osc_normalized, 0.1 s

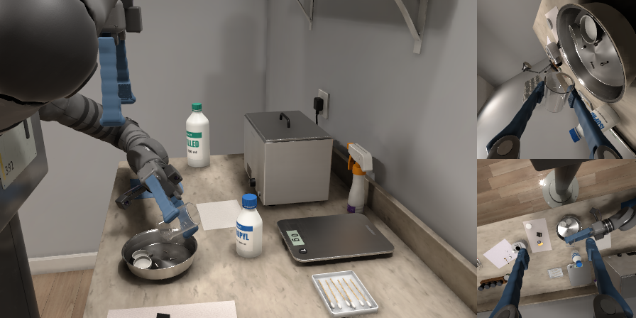R 319 -118 346, 0 0 -100, 0 100 0, 124. L 402 -61 103, 31 -93 -19, 54 33 -77, 46. Camera 433 -803 511, 10 93 -36, 99 -11 0

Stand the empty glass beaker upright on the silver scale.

[0.000, 0.000, 0.000, 0.000, 0.000, 0.000, -1.00, 0.019, 0.016, 0.060, -0.038, 0.016, -0.003, 0.41]
